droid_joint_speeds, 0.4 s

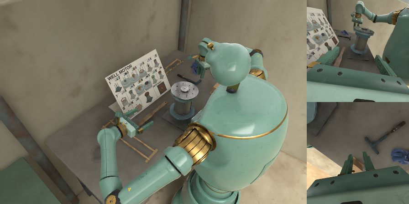R joints 67 72 -51 116 -139 126 -68, 425 -370 153, 0 0 -100, 90 -44 0, 30. L joints 34 65 -35 113 164 -68 115, 408 168 197, -3 -99 -14, -100 3 0, 108. Torso joints 279. Base. Camera -91 600 952, 50 -51 -70, -72 -69 -1

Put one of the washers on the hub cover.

[0.00, 0.00, 0.00, 0.00, 0.00, 0.00, 0.00, 0.73, 0.00, 0.00, 0.00, 0.00, 0.00, 0.00, 0.00, 0.02, 0.000, -0.023, -0.159, 0.245]
